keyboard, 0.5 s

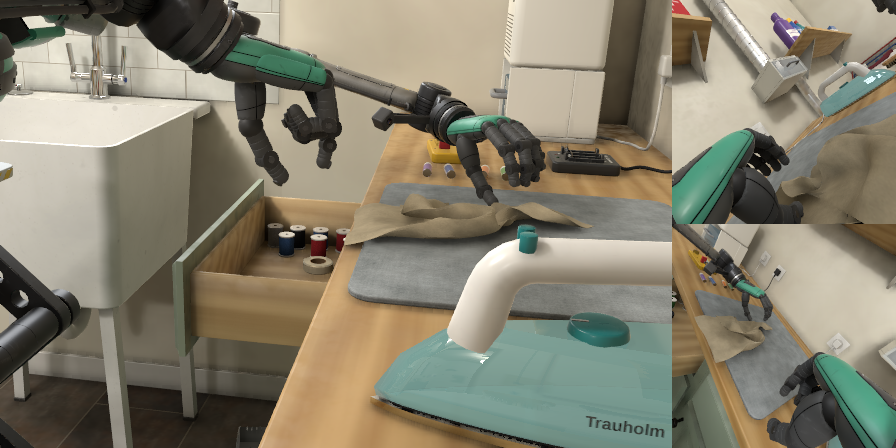R -27 161 686, 23 97 10, 87 -25 43, 18, tips 15 24 124, 15 69 125, 6 43 74, -10 40 66, -21 39 60. L 230 249 951, 31 74 -60, -33 67 66, 47, tips 15 -16 124, 21 -77 125, 4 -77 126, -13 -78 122, -27 -81 109. Camera 471, 1 31 95, 100 -3 0

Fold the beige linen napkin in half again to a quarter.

R> x1 L> d1 f2 s5
